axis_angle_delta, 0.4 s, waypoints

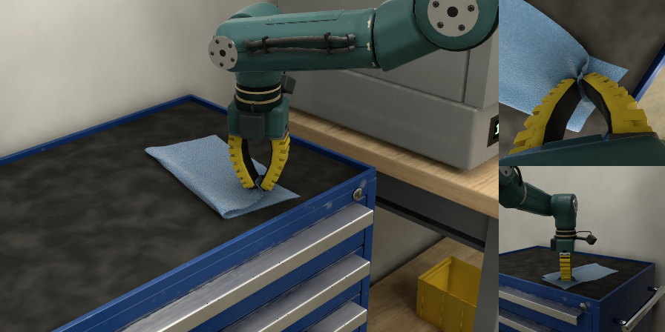R 323 49 975, 0 0 -100, -83 -55 0, 3. Camera -395 713 1498, 66 -60 -45, -67 -74 -2

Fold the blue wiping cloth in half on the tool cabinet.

position: 0.0 0.0 0.8; gripper: 3.8
